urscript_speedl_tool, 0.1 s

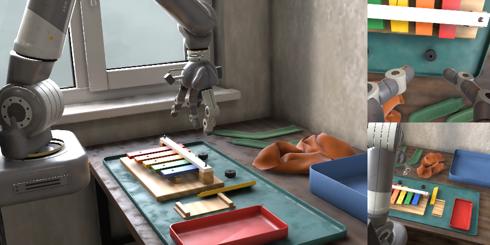R 33 330 1240, 1 100 0, -41 0 91, 45, tips 0 -35 176, 30 124 158, 0 33 178, -30 122 160. Camera 1197, -1 25 97, 100 5 0

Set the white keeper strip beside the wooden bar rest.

speedl(in_tool([0.043, -0.023, -0.050, 0.03, 0.02, -0.68]), a=5)
rq_move(173)
set_thumb([0.000, -0.013, 0.001])
set_index([0.000, 0.000, 0.000])
set_middle([0.000, 0.012, 0.000])
set_ring([0.000, 0.014, -0.012])
